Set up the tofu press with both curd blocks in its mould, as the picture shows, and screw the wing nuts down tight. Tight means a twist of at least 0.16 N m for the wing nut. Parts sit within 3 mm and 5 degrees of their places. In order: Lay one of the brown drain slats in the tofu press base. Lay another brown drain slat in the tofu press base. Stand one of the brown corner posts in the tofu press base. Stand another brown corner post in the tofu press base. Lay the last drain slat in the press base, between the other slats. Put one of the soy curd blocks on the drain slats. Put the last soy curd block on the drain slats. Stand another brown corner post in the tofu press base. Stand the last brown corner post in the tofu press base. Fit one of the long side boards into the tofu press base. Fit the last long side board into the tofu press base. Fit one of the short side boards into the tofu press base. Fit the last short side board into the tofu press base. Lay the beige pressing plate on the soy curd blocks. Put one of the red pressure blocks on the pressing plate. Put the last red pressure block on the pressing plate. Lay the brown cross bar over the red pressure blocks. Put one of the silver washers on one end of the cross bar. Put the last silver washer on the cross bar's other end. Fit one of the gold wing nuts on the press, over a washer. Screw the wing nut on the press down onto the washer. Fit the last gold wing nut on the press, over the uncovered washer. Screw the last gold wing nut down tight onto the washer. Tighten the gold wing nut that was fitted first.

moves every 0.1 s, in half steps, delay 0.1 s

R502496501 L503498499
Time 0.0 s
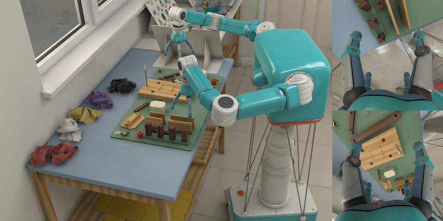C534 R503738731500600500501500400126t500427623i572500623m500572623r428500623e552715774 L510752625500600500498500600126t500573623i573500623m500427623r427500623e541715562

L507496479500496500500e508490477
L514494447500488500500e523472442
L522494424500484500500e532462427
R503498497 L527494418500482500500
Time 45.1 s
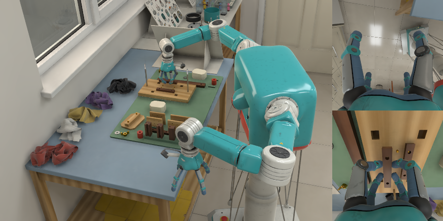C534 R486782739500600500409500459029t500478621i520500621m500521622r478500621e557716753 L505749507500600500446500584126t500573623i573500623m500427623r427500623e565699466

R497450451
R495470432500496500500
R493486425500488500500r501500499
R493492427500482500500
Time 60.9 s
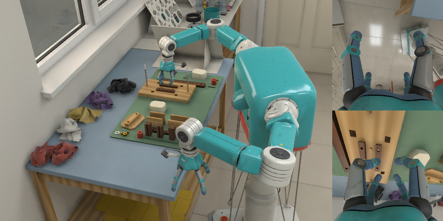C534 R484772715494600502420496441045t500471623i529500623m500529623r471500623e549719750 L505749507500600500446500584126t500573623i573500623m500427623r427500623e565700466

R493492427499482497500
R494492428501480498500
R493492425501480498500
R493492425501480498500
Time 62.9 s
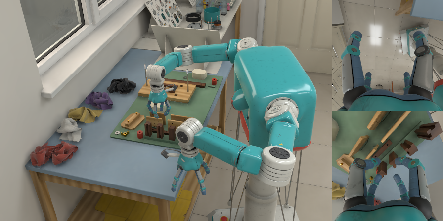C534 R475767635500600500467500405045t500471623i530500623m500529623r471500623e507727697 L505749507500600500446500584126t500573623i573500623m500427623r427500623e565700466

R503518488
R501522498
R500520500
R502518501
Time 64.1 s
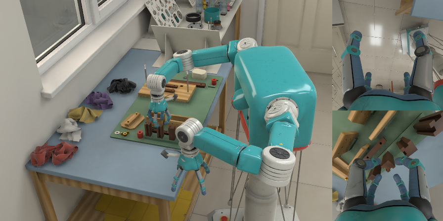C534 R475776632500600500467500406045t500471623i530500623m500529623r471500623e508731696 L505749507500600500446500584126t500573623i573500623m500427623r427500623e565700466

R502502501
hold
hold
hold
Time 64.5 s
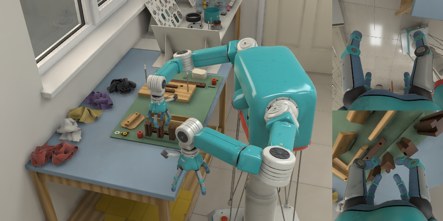C534 R475777632500600500467500406045t500471623i530500623m500529623r471500623e508732696 L505749507500600500446500584126t500573623i573500623m500427623r427500623e565700466

R501496498t500505500i496500500m500495500r505500500
R501498498
R502500496t500505500i496500500r505500500
R502502496t500501500i499500500r502500500
R501502498t500505498i492500497m500492497r508500497
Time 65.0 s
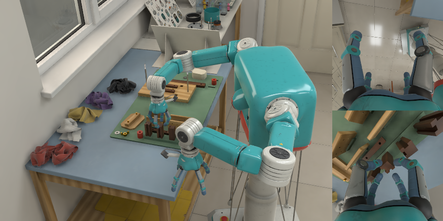C534 R475778631500600500467500406035t500476623i526500623m500524623r475500623e508732696 L505749507500600500446500584126t500573623i573500623m500427623r427500623e565700466

R500500500t500501500i500500501m500499500r501500500
R500500500t500504499i495500499m500494498r506500498
R500502500t500498501i501500501m500503501r497500501
R503504499m500503501
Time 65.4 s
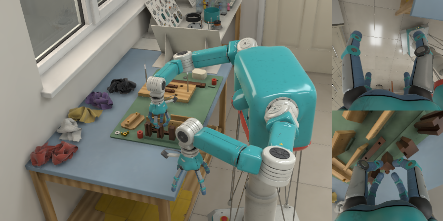C534 R475779631500600500467500406028t500479622i522500622m500520622r480500622e508733695 L505749507500600500446500584126t500573623i573500623m500427623r427500623e565700466

R503504499
R500504500i501500501
R500504500
R502504501
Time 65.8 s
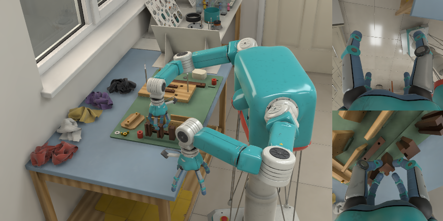C534 R475781631500600500467500406034t500476623i524500623m500524623r476500623e508734695 L505749507500600500446500584126t500573623i573500623m500427623r427500623e565700466

hold
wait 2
Rt500505500i494500500m500495500r505500500
Rt500509500i491500499m500491500r509500500
Rt500504498i493500497m500494498r506500498
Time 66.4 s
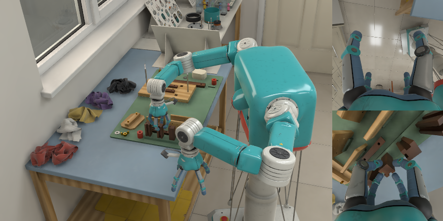C534 R475781631500600500467500406030t500479623i521500623m500522623r478500623e508734695 L505749507500600500446500584126t500573623i573500623m500427623r427500623e565700466

Rt500503500i496500500m500497500r503500500
Rt500502499i498500499m500498499r502500499
Rt500508498i490500497m500491497r509500497
Rt500512494i483500491m500483492r516500492
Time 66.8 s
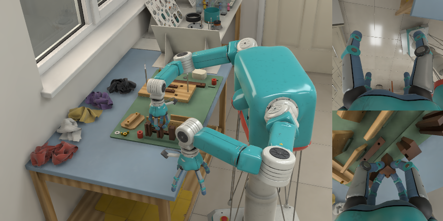C534 R475781631500600500467500406022t500482623i518500623m500518623r482500623e508734695 L505749507500600500446500584126t500573623i573500623m500427623r427500623e565700466

Rt500513493i481500489m500481490r518500490
Rm500483491r516500491
Rt500513494i481500490m500487493r515500493
Rr511500495
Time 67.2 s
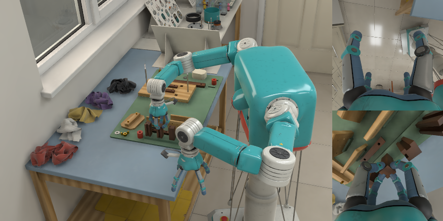C534 R475781631500600500467500406016t500483623i517500622m500513621r487500621e508734695 L505749507500600500446500584126t500573623i573500623m500427623r427500623e565700466

Ri481499490r511499495
hold
Rt500514493i480499489m501488494r511499494
Ri480499489m501488494r511499494
Ri480498489m501488494r511498494
Rt500513493i480498489m502488494r511498494
Ri480498489m502488494r511498494
Ri480498489m502488494r511498494
Ri480498489m502488494r511497495
R502492501i480497489m502489494r511497495
R502486501i480497489m503489494r511497495
R502482501t501514493i480497489m503489494r511497495
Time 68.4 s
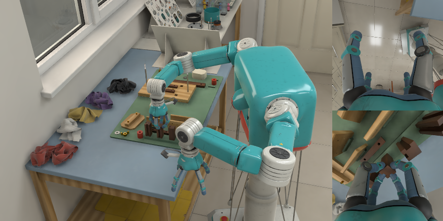C534 R475781631500600500467500406016t500484623i517500622m500513621r487500621e508733695 L505749507500600500446500584126t500573623i573500623m500427623r427500623e565700466

R500482500i480497489m503489494r510497495
R499484502i480497488m503489494r510497494
R499484502t501514492i480497488m503489494r510497494
R502484501t501514492i480497488m503489494r510496494
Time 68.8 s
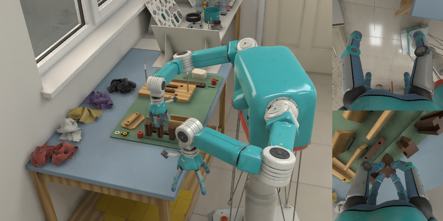C534 R475778632500600500467500406016t500484623i517500622m500513621r487500621e508732696 L505749507500600500446500584126t500573623i573500623m500427623r427500623e565700466

R503486499t501514492i480496489m503490494r510496495
Ri480496489m504490494r509496495
Rt501514493i480496489m504490495r509496496
R502496501t501514493i480496489m504490495r509496496
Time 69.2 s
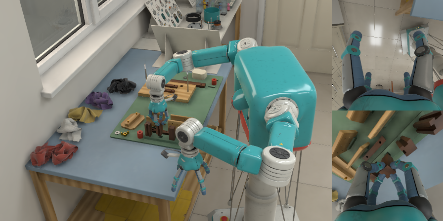C534 R475776632500600500467500406016t500484622i516500622m500513621r487500621e508731696 L505749507500600500446500584126t500573623i573500623m500427623r427500623e565700466

Rt501514493i480496489m504490496r509496496
R502492501t501514492i480496488m504490495r509496495
R503480499t501515492i480496489m504491496r509496496
R503466499t501515492i480496488m504491495r509496496
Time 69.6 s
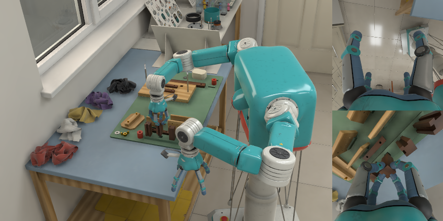C534 R475775632500600500467500406016t500484623i516500622m500513621r487500621e508731695 L505749507500600500446500584126t500573623i573500623m500427623r427500623e565700466

R503450499t501514492i480496488m504491495r508495496
R506436502t501514492i480496488m505491495r508495495e492458503
R508428508t501514492i480496489m505491496r508495496e493436512
R509430519t501514492i480495489m505491496r508495496e499426523
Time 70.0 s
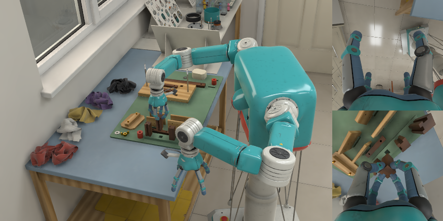C534 R475764632500600500467500405016t500484622i516500622m500513621r487500621e506722697 L505749507500600500446500584126t500573623i573500623m500427623r427500623e565700467

R510448542t501514492i480495488m505492496r508495496e508444543
R511468566t501514492i480495488m505492496r508495496
R510488576t501514492i480495488m505492496r507495497
R510494576t501514492i480495488m505492496r507495497
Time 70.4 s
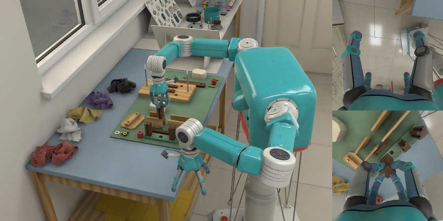C534 R477755642500600500467500406016t500484622i516500622m500513621r487500621e510714709 L505749507500600500446500584126t500573623i573500623m500427623r427500623e565701467

R510498576t501514492i480495488m505492496r507495497
R508496576t501514492i480495488m505492496r507494496
R507496575t501514492i480495488m505493496r507494497
R507496575t501514492i480495488m506493496r507494497
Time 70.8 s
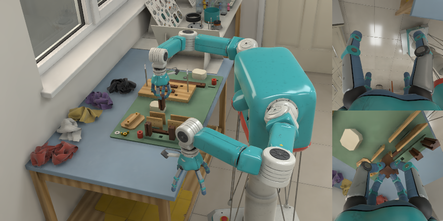C534 R479755659500600500467500406016t500484622i516500622m500513621r487500621e517714722 L505749507500600500446500584126t500573623i573500623m500427623r427500623e565700467

R508498576t501514492i480495488m506493496r506494497
R508500576t501514492i480495488m506493497r506494497
R512498577t501515492i480494488m506493497r506494497e546486550
R515496576502502501500t501515492i480494488m506493497r506494497
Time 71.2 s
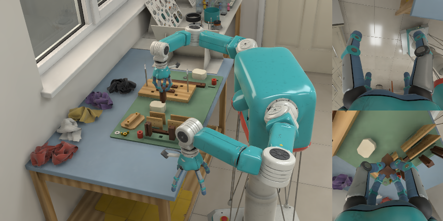C534 R480756676500600500467500405016t500484622i516500622m500513621r487500621e526713734 L505749507500600500446500584126t500573623i573500623m500427623r427500623e565700467

R515494576t501514492i480494488m506494497r506494497
R513494575t501514492i480494488m506494497r506494497
R510496578t501514492i480494488m506494497r506494497
R509496580t501515492i480494488m506494497r506494497
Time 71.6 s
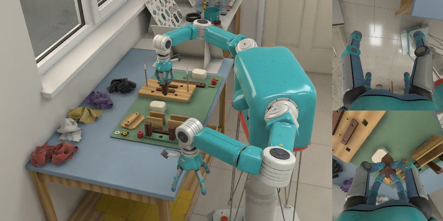C534 R483756693499600500467500406016t500484622i516500622m500513621r487500621e537710743 L505749507500600500446500584126t500573623i573500623m500427623r427500623e565700467

R512494577t501514492i480494488m506494497r506494497
R516494574t501514492i480494488m506494497r506494497
R524496569t501514492i480494488m506494497r506494497
R528498560500502500500t501514492i480494488m506494497r506494497
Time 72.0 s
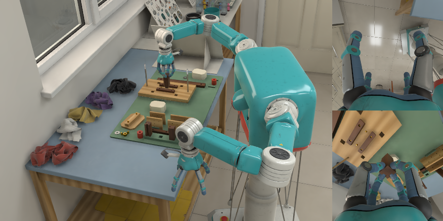C534 R486755709500600500466500406016t500484622i516500622m500513621r487500621e548707749 L505749507500600500446500584126t500573623i573500623m500427623r427500623e565700467

R521498533t501514492i480494488m506494497r506494497
Rt501514492i480494488m506494497r506494497
Rt501514492i480494488m506494497r506494497
Rt501514492i480494488m506494497r506494497
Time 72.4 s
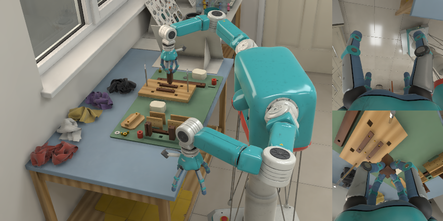C534 R489756715500600500466500406016t500484622i516500622m500513621r487500621e552705751 L505749507500600500446500584126t500573623i573500623m500427623r427500623e565700467

R507498509t501514492i480494488m506494497r506494497
R521500531t501514492i480494488m506494497r506494497
R536502553t501514492i480494488m506494497r506494497
R542502564t501514492i480494488m506494497r506494497
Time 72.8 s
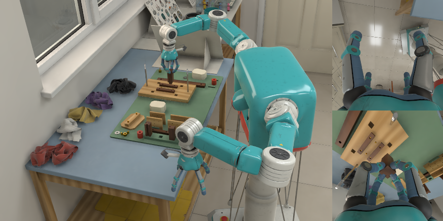C534 R492756720500600500466500406016t500484622i516500622m500513621r487500621e559702753 L505749507500600500446500584126t500573623i573500623m500427623r427500623e565700467

R544502565t501514492i480494488m506494497r506494497
R544502565t501514492i480494488m506494497r506494497
R542506560t501514492i480494488m506494497r506494497
R533518549t501514492i480494488m506494497r506494497
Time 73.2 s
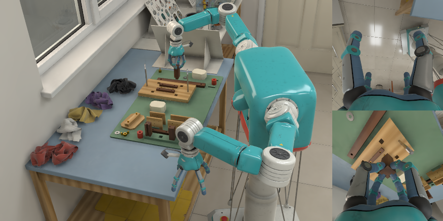C534 R501758734499600500466500406016t500484622i516500622m500513621r487500621e572694754 L505749507500600500446500584126t500573623i573500623m500427623r427500623e565700467

R522530536t501514492i480494488m506494497r506494497
R510532517t501514492i480494488m506494497r506494497
R504528506t501514492i480494488m506494497r506494497
R504524500t501514492i480494488m506494497r506494497
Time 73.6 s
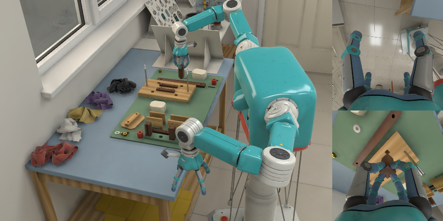C534 R505764740500600500466500406016t500484622i516500622m500513621r487500621e574694754 L505749507500600500446500584126t500573623i573500623m500427623r427500623e565700467

R503520497t501514492i480494488m506494497r506494497
R501516498t501514492i480494488m506494497r506494497
R500514500t501514492i480494488m506494497r506494497
R501510503t501514492i480494488m506494497r506494497
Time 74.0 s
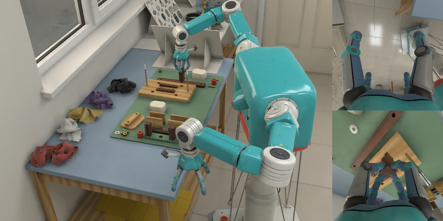C534 R505769740500600500466500406016t500484622i516500622m500513621r487500621e573695754 L505749507500600500446500584126t500573623i573500623m500427623r427500623e565700467

R501506503t501514492i480494488m506494497r506494497
R500504500t501514492i480494488m506494497r506494497
R500504500t501514492i480494488m506494497r506494497
R500504500t501514492i480494488m506494497r506494497
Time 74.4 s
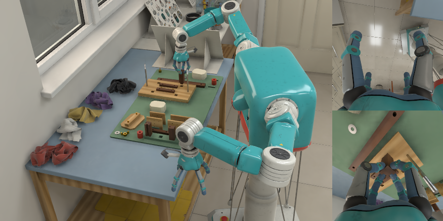C534 R505772740500600500466500406016t500484622i516500622m500513621r487500621e572696755 L506749507500600500446500584126t500573623i573500623m500427623r427500623e565700466

R500502500t501514492i480494488m506494497r506494497
R500500500t501514492i480494488m506494497r506494497
R502500501t501514492i480494488m506494497r506494497
Rt501514492i480494488m506494497r506494497
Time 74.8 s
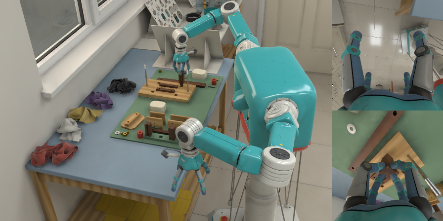C534 R505773740500600500466500406016t500484622i516500622m500513621r487500621e572696755 L505749507500600500446500584126t500573623i573500623m500427623r427500623e565700466

Rt501514492i480494488m506494497r506494497
Rt501514492i480494488m506494497r506494497
R500496500t501514492i480494488m506494497r506494497
Rt501514492i480494488m506494497r506494497
Rt501514492i480494488m506494497r506494497
Rt501514492i480494488m506494497r506494497
Rt501514492i480494488m506494497r506494497
Rt501514492i480494488m506494497r506494497
Rt501514492i480494488m506494497r506494497
Rt501514492i480494488m506494497r506494497
Rt501514492i480494488m506494497r506494497
Rt501514492i480494488m506494497r506494497
Rt501514492i480494488m506494497r506494497
Rt501514492i480494488m506494497r506494497
Rt501514492i480494488m506494497r506494497
Rt501514492i480494488m506494497r506494497
R500500500t501514492i480494488m506494497r506494497
R500500500498500499500t501514492i480494488m506494497r506494497
